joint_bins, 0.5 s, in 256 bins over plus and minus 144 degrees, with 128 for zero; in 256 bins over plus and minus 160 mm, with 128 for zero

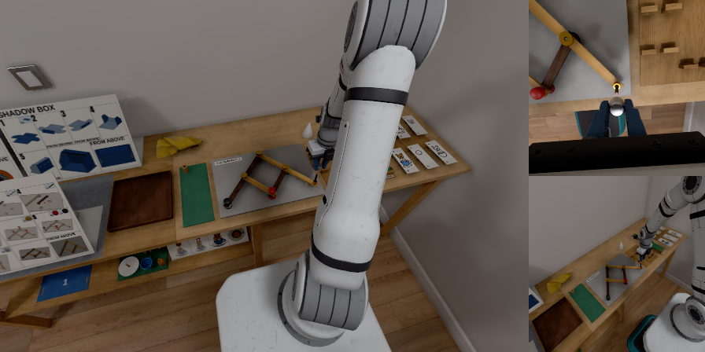R joints 25 31 120 0 29 -25, 470 -191 148, 0 0 -100, 1 -100 0, 21. Torso joints 580. Base. Head -14 53. Camera -4 132 803, 58 -14 -80, -24 -97 0

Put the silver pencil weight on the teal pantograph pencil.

128 130 128 128 126 128 36 128 128 128 128 128 128
